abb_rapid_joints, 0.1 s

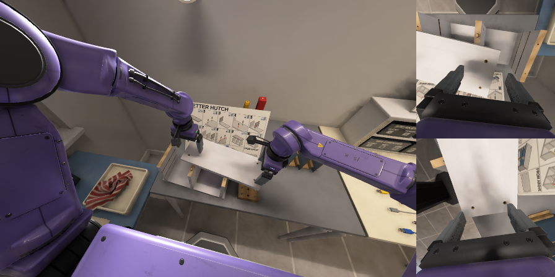R joints 91 52 90 122 60 102 -43, 416 -133 200, 2 10 -99, 99 -14 0, 94. L joints 154 4 12 113 6 -50 20, 458 169 216, -1 -7 -100, 14 99 -7, 93. Torso joints 785. Base. Head 12 50. Camera 125 15 696, 63 13 -77, 21 -98 0
T_ROB_R: MoveAbsJ [91.4,52.3,89.8,122.3,60.4,102.1,-43.5], vmax, fine, tool0;
T_ROB_R: g_MoveTo 93.9;
T_ROB_L: MoveAbsJ [154.1,3.8,12.3,112.8,6.2,-49.7,19.6], vmax, fine, tool0;
T_ROB_L: g_MoveTo 93.1;
Set_torso [784.6];
Set_base [0.0,0.0,0.0];
Set_head [12.1,50.1];

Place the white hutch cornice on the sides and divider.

T_ROB_R: MoveAbsJ [90.1,57.0,90.0,122.9,60.4,101.3,-46.6], vmax, fine, tool0;
T_ROB_R: g_MoveTo 94.0;
T_ROB_L: MoveAbsJ [152.8,1.6,14.3,110.0,7.1,-50.7,21.1], vmax, fine, tool0;
Set_torso [782.2];
Set_head [12.0,50.1];
